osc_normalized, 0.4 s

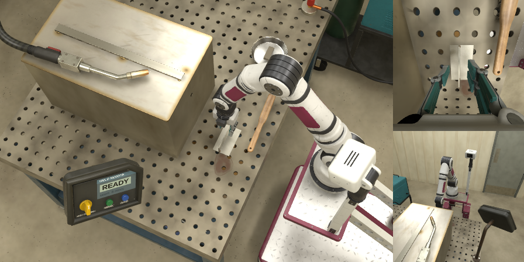R 670 -21 87, 0 0 -100, -100 0 0, 40. Camera 304 742 1976, 22 -34 -91, -90 -43 -6

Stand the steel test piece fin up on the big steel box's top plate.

[0.010, 0.070, -0.216, 0.000, 0.000, 0.000, 0.34]
